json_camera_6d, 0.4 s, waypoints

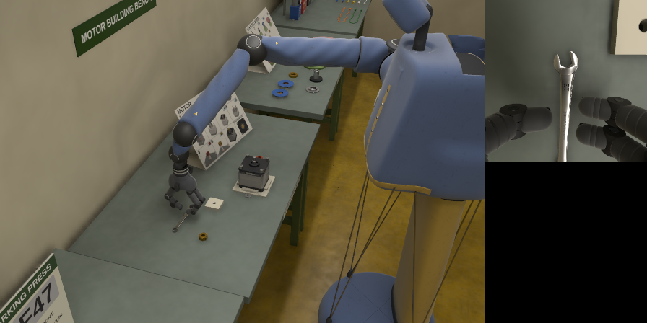R -224 189 2009, 3 84 55, 93 18 -33, 24, tips 0 -25 159, 15 22 160, -15 21 160. Base. Camera 1319, 0 -83 -56
{"arm": {"position": [-0.224, 0.189, 2.009], "rotation": [0.376, -0.518, 0.768, 0.926, 0.183, -0.330], "gripper": 0.024, "thumb": [0.000, -0.025, 0.159], "index": [0.015, 0.022, 0.160], "middle": [-0.015, 0.021, 0.160]}, "base": [0.000, 0.000, 0.000]}

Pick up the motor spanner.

{"arm": {"position": [-0.224, 0.198, 2.014], "rotation": [0.394, -0.514, 0.762, 0.919, 0.195, -0.343], "gripper": 0.022, "thumb": [0.000, -0.023, 0.158], "index": [0.015, 0.022, 0.160], "middle": [-0.015, 0.022, 0.160]}, "base": [0.000, 0.000, 0.000]}
